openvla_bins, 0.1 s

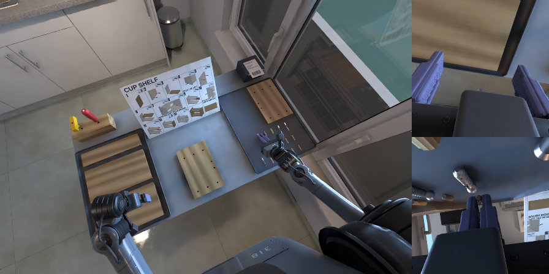R 284 1 921, -33 -52 79, -92 38 -13, 6. L -278 267 702, 0 33 94, 92 -38 13, 94. Base. Camera 901, 0 -33 -94

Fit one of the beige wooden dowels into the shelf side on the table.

128 127 125 128 128 128 14 128 128 128 128 128 128 255 128 128 128
